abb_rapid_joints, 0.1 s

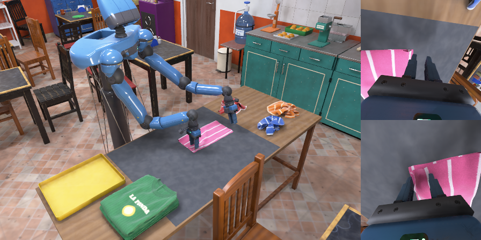R joints -8 22 91 -4 -109 -49, 568 -164 835, 7 -5 -100, -81 57 -8, 40. L joints -5 51 45 12 -75 -121, 776 106 884, 33 -23 -91, 75 -53 41, 24. Torso joints 630. Base. Camera 989 -1508 1981, -30 78 -56, 94 34 -3
T_ROB_R: MoveAbsJ [-7.6,21.8,90.5,-3.6,-108.8,-48.5], vmax, fine, tool0;
T_ROB_R: g_MoveTo 40.4;
T_ROB_L: MoveAbsJ [-5.3,50.8,44.7,12.1,-74.7,-120.9], vmax, fine, tool0;
T_ROB_L: g_MoveTo 23.6;
Set_torso [630.3];
Set_base [0.0,0.0,0.0];

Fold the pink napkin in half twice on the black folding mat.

T_ROB_R: MoveAbsJ [-7.6,21.6,91.1,-3.5,-108.8,-48.5], vmax, fine, tool0;
Set_base [-0.1,0.1,0.0];
